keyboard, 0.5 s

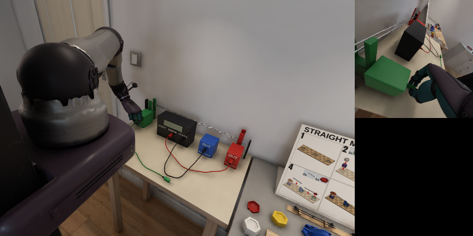R -184 530 866, 5 100 7, 80 0 -60, 7, tips 14 36 124, 23 57 126, 6 59 125, -10 42 56, -22 42 51. Base. Camera 582, 5 49 87, 100 -10 0

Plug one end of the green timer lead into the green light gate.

> d6 r2 w14 i1 x7
